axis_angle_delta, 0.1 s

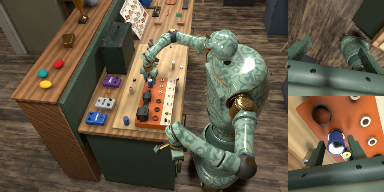R 490 -264 910, 0 0 -100, -84 54 0, 52. L 440 400 1043, 0 0 -100, 0 -100 0, 110. Base. Camera 555 954 2079, -1 -68 -73, -99 10 -8

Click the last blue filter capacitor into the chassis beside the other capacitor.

right position: -0.1 -0.1 0.7
left position: 0.0 0.0 0.0
base: 0.0 0.0 0.0
